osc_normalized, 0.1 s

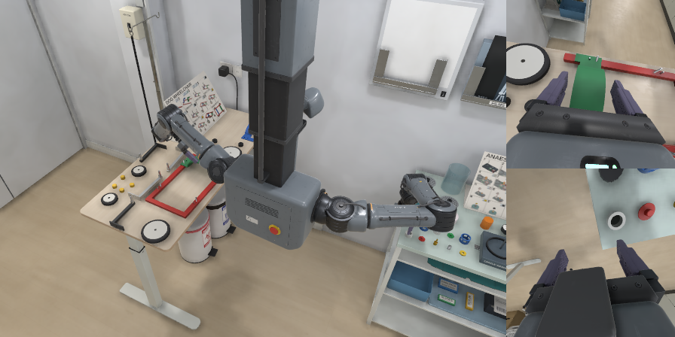R 436 -441 865, 0 0 -100, 0 -100 0, 94. L 294 574 987, 3 -79 -62, -100 -3 0, 80. Base. Camera -884 -430 2228, 65 38 -66, 50 -87 -1

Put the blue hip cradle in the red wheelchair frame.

[0.000, 0.000, 0.000, 0.000, 0.000, 0.000, -1.00, 0.081, 0.024, 0.039, -0.031, -0.114, 0.095, -0.71, 0.000, 0.000, 0.000]
